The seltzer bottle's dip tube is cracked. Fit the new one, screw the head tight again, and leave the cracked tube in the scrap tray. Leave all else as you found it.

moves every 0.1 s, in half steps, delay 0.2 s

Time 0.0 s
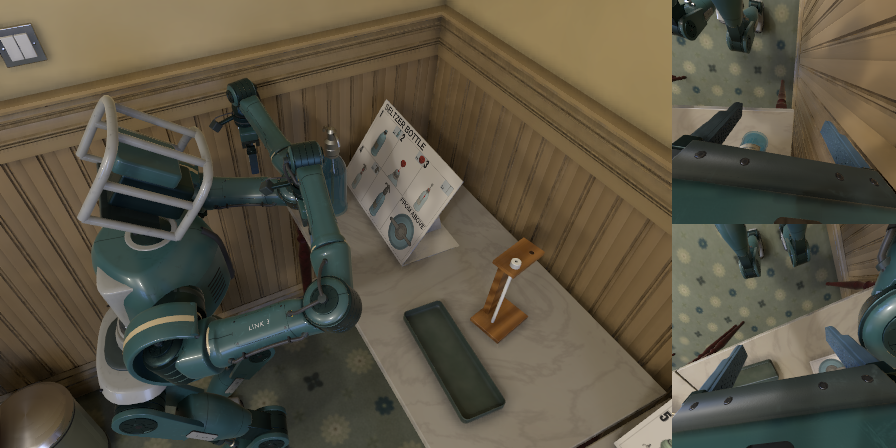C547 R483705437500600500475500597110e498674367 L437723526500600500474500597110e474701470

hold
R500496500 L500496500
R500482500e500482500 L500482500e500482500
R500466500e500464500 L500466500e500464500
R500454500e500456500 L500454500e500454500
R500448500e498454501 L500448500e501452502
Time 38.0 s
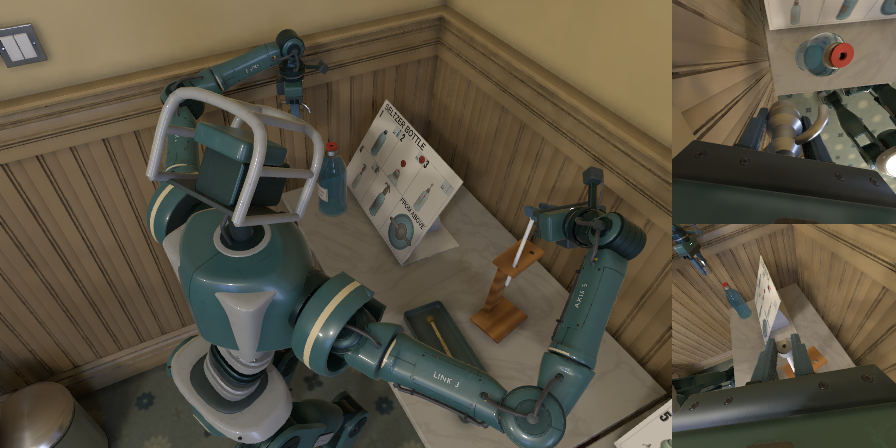C547 R595663420480553582597500524020e571676323 L469698541500600499511499401044e404664510

R500424500
R500458500
hold
hold
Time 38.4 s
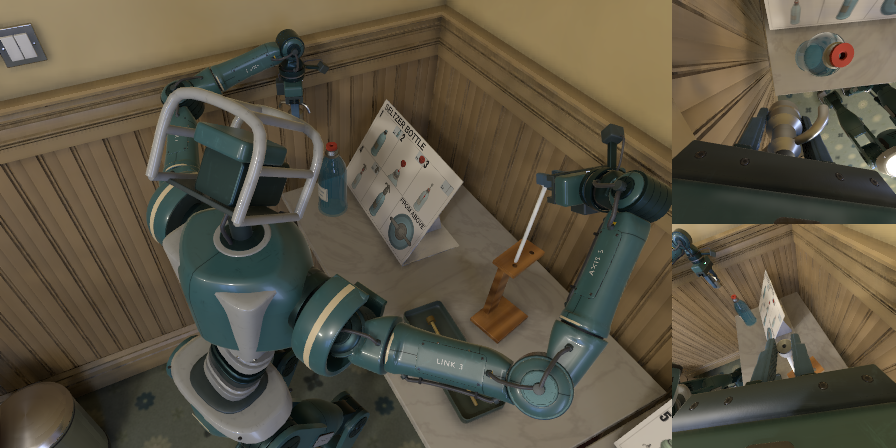C547 R595647420480553582597500524020e573668330 L469698541500600499511499401044e404664510

hold
hold
R485500517
R468500537500496500500
R446498559500494500500
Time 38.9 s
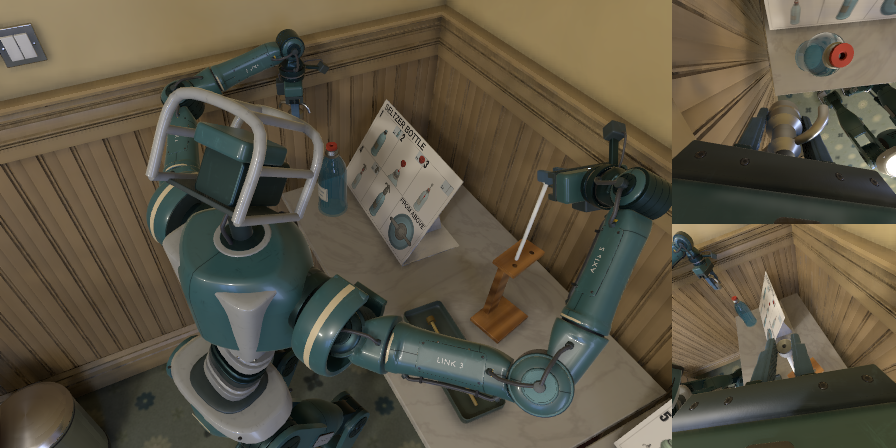C547 R595647421480553582597500524020e573668330 L469698541500600499511499401044e404664510

R432494571500492500500
R426492576500492500500e507476534
R426494576501492502500e506472536
R426494576501492502500e507474543
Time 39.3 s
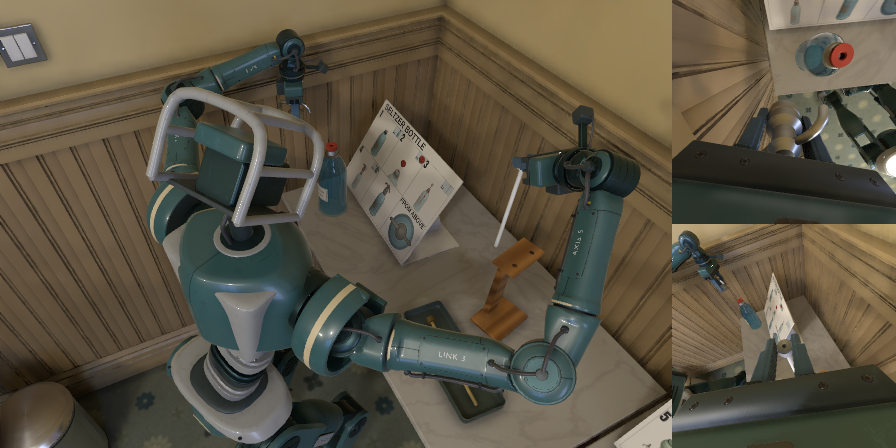C547 R582646434476554581596500529020e575664336 L469698541500600499511499401044e404664510

R428496577500492500500e506474552
R429496579502492499500e503472555
R429496579502490499500e501470560
R429498579500492500500
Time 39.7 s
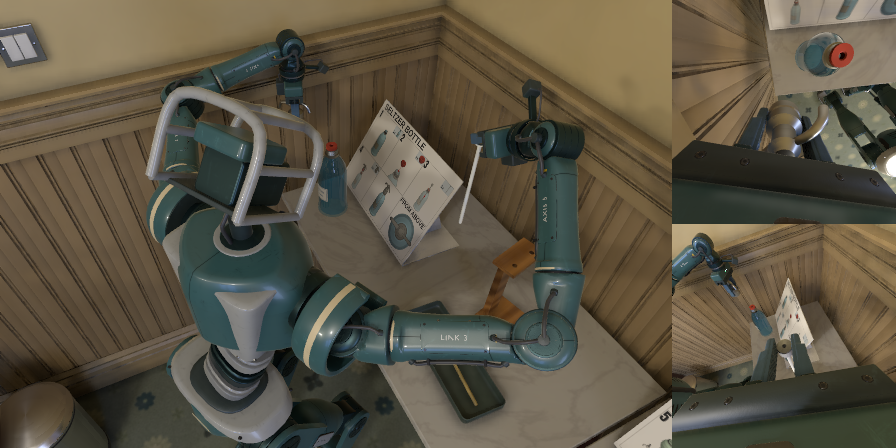C547 R566645451471554579594500534020e576658348 L469699541500600499511499401044e404664510

R429498579500492500500
R427498580502492499500
R426496578503492501500
R428496577501492502500e479472574
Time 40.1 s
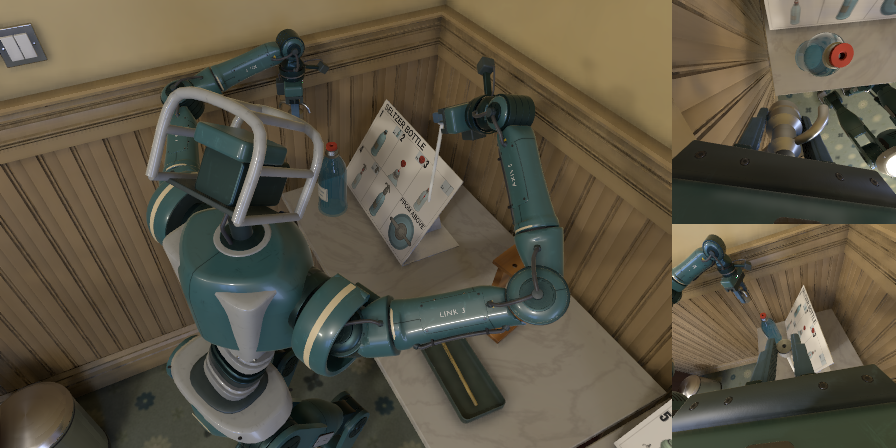C547 R549645469466554577591500541020e575651363 L469698541500600500511500401044e404664510

R431498578500492500500e473472576
R428498577502492499500
R428500577502494499500
R428500577500494500500
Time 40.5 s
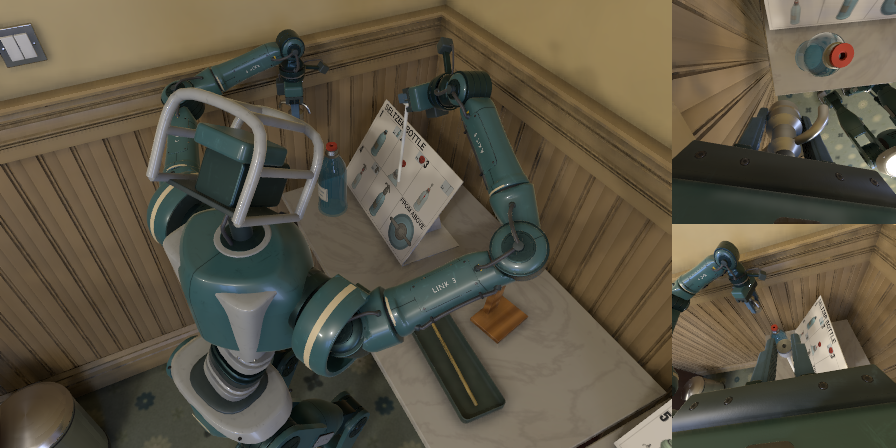C547 R533644486461553575589500547020e569646381 L469698541500600499511499401044e404664510

R428500577500492500500
R428498577502492499500
R431498578503492501500
R429500579501492502500
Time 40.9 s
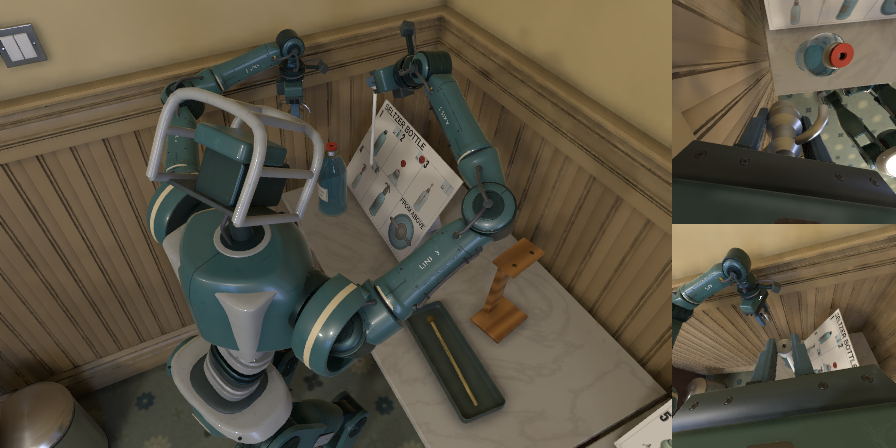C547 R516644504456554572586500552020e558644399 L469698541500600500511500401044e404664510

R430502581500494500500
R434508575502494499500
R442512563502494499500
R468514537
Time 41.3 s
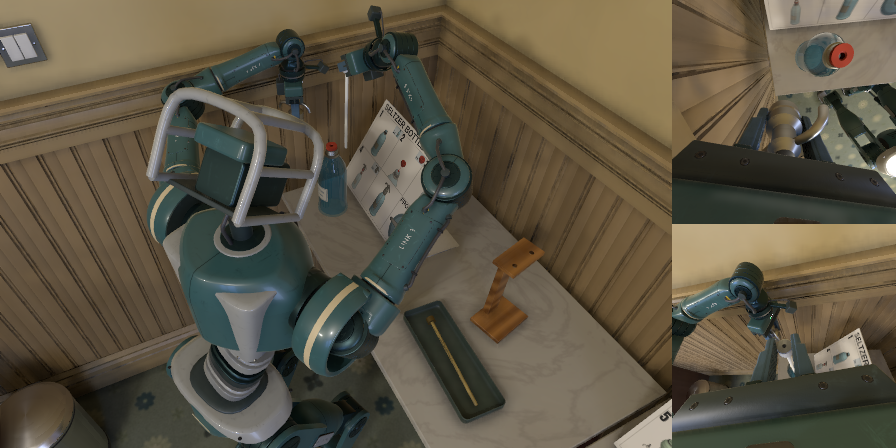C547 R500645521452554569582500557020e541646418 L469698541500600500511500401044e404664510

R490516513
R503510501
hold
hold
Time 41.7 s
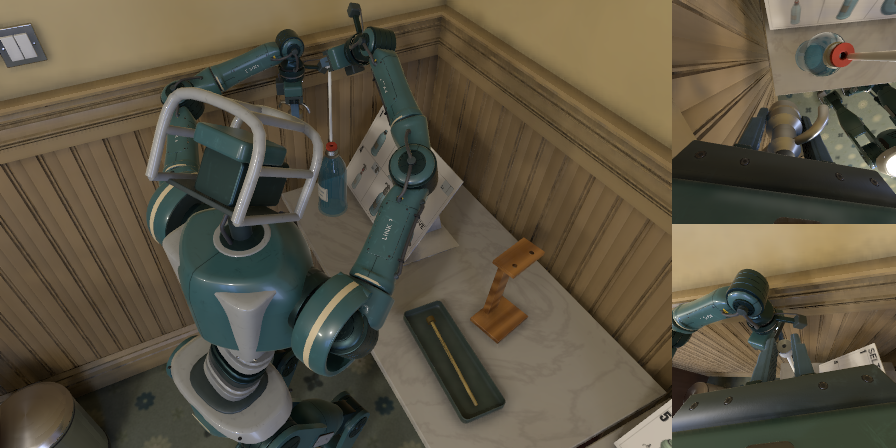C547 R493648528451553569581500558020e536648422 L469698541500600499511499401044e404664510

hold
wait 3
R500504500
R500508500
R500512500
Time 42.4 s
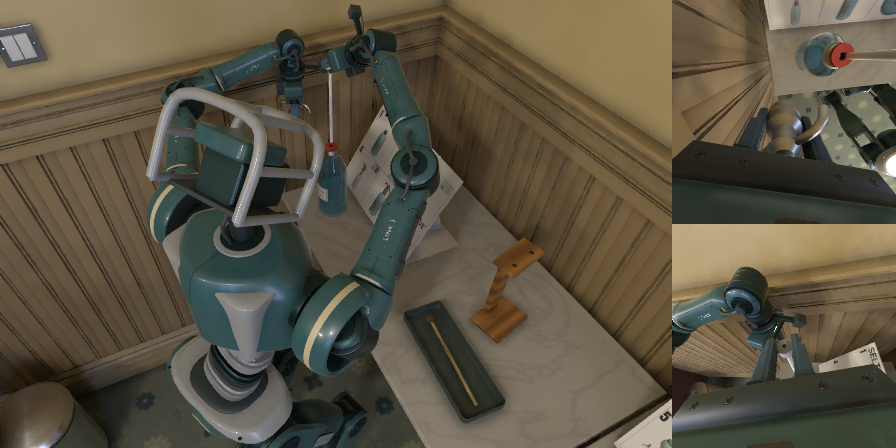C547 R493648528451553569581500558020e536648422 L469698541500600499511499401044e404664510

R500516500
R499520498
R499520498
R499516498
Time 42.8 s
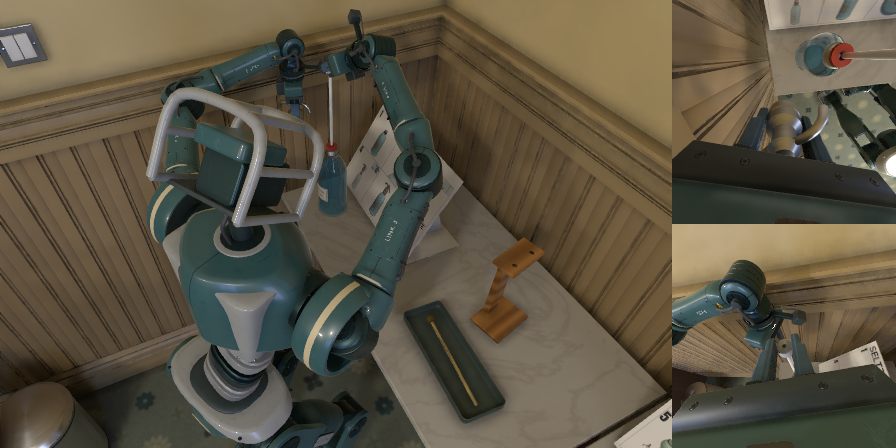C547 R493652528451553569581500558020e538649422 L469698541500600499511499401044e404664510

R500508500
hold
hold
hold
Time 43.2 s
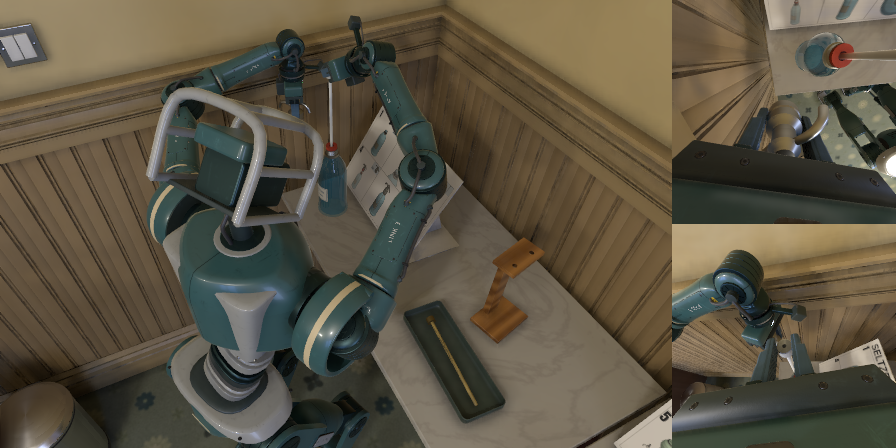C547 R493654528451553569581500558020e539650421 L469698541500600499511499401044e404664510

R500514500e507500497
R500534500e516506496
R500562500e526520494
R500584500
R499592498
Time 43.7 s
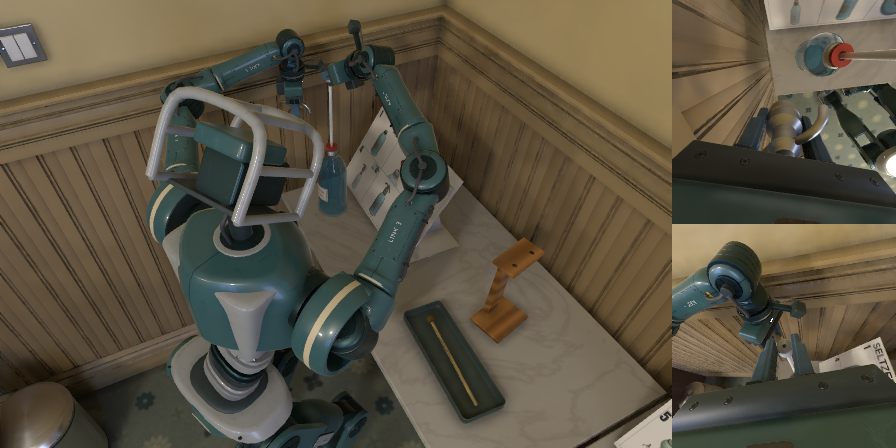C547 R493659528451553569581500558020e542652421 L469698541500600499511499401044e404664510

R499592498
R499592498
R500590500
R500588500
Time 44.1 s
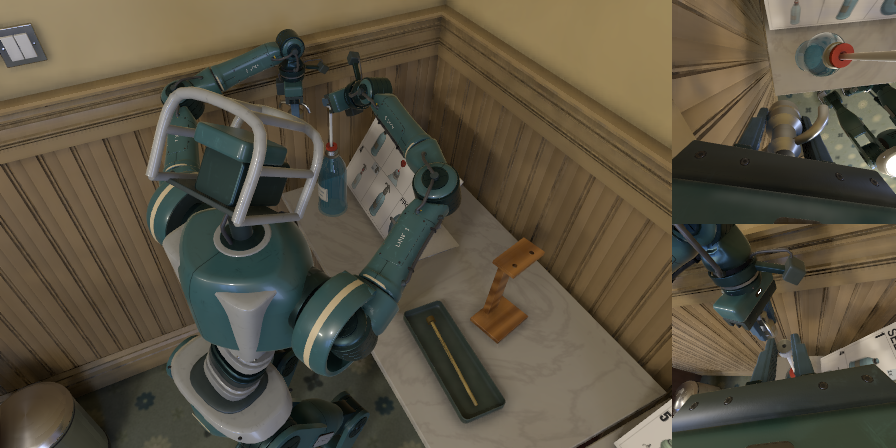C547 R493680528451553569581500558020e548660420 L469698541500600499511499401044e404664510

R500582500
R500570500
R500556500
R500540500
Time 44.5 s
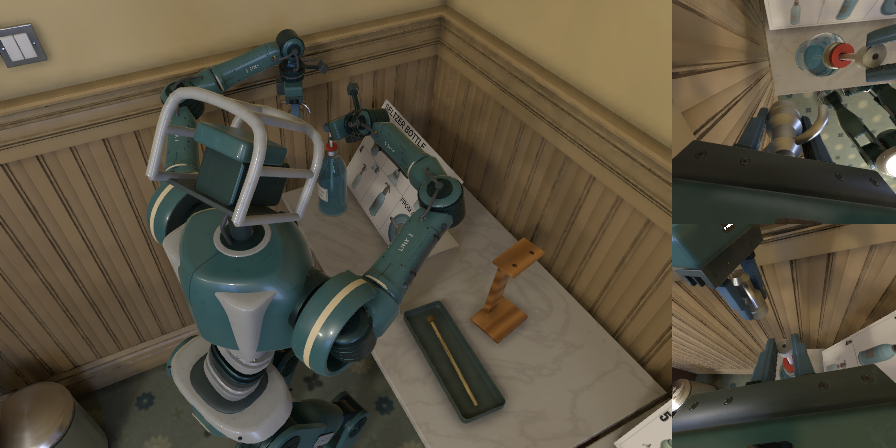C547 R493699528451553569581500558020e551668421 L469698541500600499511499401044e404664510

R502528499
R501516497
hold
R500502500
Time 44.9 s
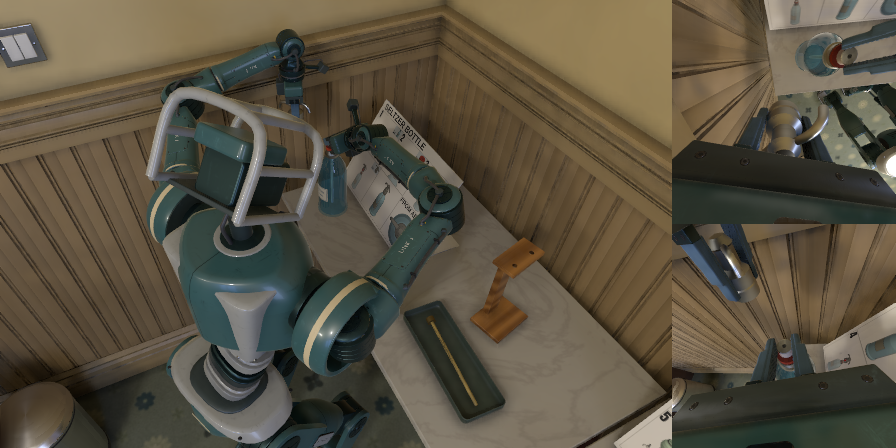C547 R493707528451553569581500558020e551672422 L469698541500600499511499401044e404664510

hold
hold
R500502500500500500540 L500498500500508500500
R500502500500500500540 L500498500500514500500
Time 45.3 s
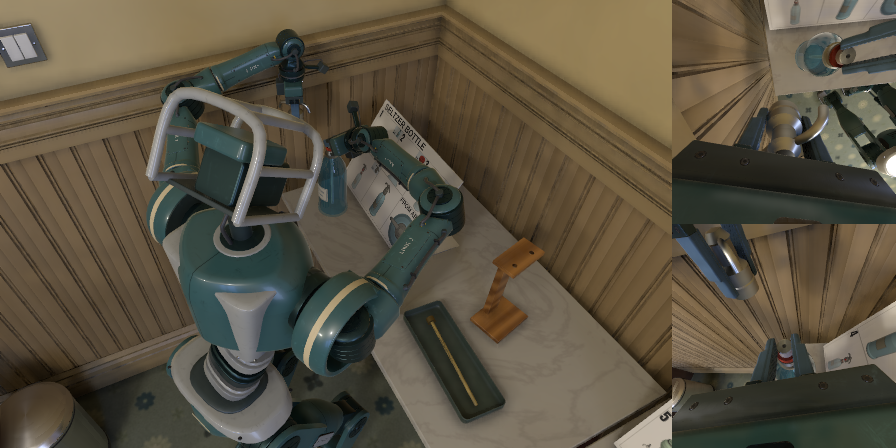C547 R493707528451553569581500558020e551672422 L469698541500600499511499401044e404664510

R500500500500500500540 L500498500500514500500
R500498500500500500540 L500498500500516500500
R500498500500500500540 L500498500500516500500
R500500500500500500540 L500498500500516500500
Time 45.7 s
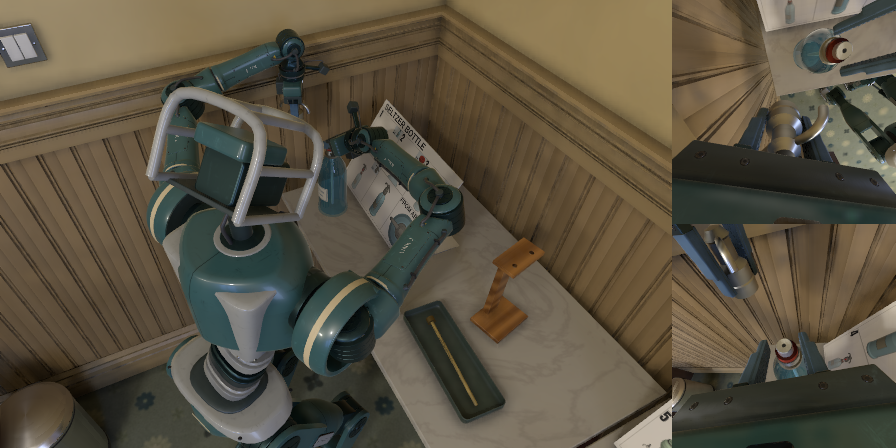C547 R493708528451553569581500558050e551672422 L469698541500600499499499400044e404664510

R500500500500500500540 L500498500500516500500
R500502500500500500540 L499498498500516500500
R500512500501500502533 L499498498500514500500
R500526500 L500498500500514500500
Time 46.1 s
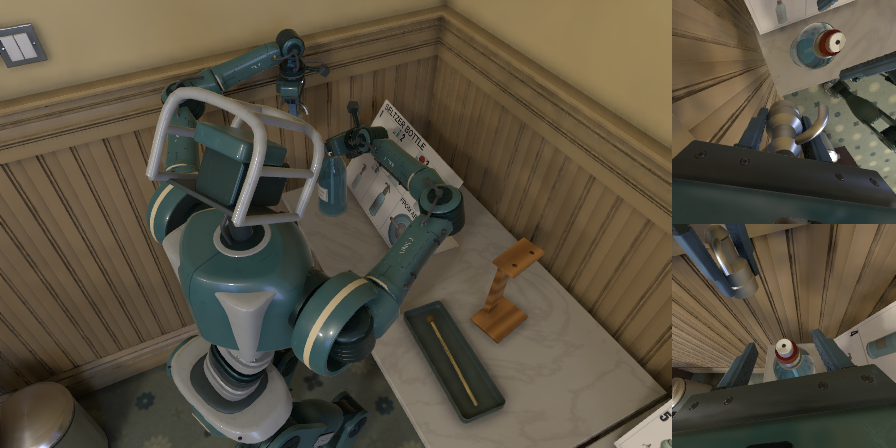C547 R493708528451553569581500558086e551672422 L469698541500600499487499401044e404665510

R500550500503498503500 L500498500500516500500
R499570503506496504500 L500498500500516500500
R499582503509498505500 L500500500500516500500
R499584503509498505500 L502500499500516500500
